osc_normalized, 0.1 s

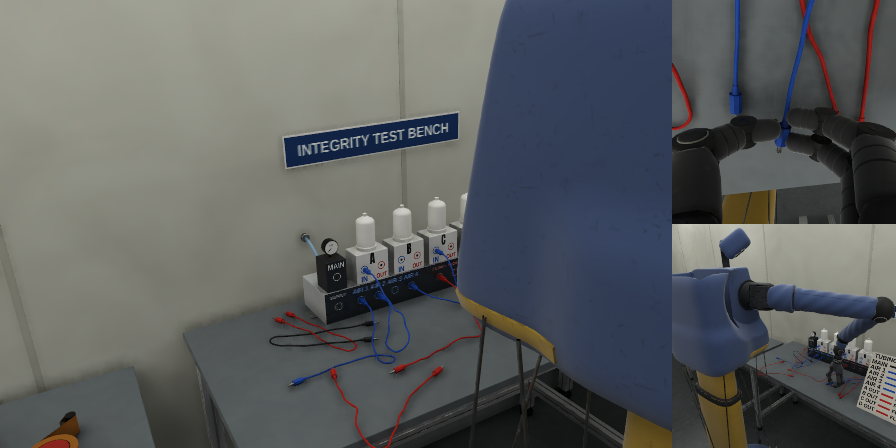R 491 -453 35, -13 6 -99, -40 -92 -1, 5, tips 0 -15 158, 15 12 158, -15 13 160. Base. Camera -361 719 799, 79 -52 -32, -57 -82 -6

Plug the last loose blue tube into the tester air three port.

[0.089, -0.002, 0.149, -0.005, 0.000, -0.221, 1.00, 0.000, 0.000, 0.000, 0.000, 0.000, 0.000, 0.000, 0.000, 0.000, 0.000, 0.000, 0.000]
